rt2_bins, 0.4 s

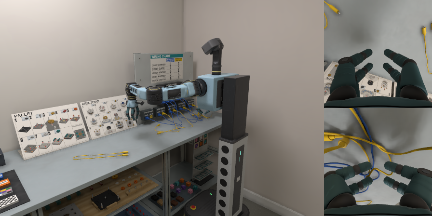R 383 -320 41, -3 8 -100, -91 -41 0, 22, tips 19 -19 109, 19 19 109, -19 19 109, -19 -19 109. L 436 454 174, 1 0 -100, -42 91 0, 24, tips 18 20 131, 19 -20 131, -19 -20 131, -19 20 131. Base. Camera -795 1304 626, 71 -66 -25, -68 -73 -2

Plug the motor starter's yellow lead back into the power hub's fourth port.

0 128 128 134 128 128 128 204 128 128 128 128 128 128 128 128 128 128 128 128 128 127 134 128 128 128 199 128 128 128 128 128 128 128 128 128 128 128 128 128 128 128
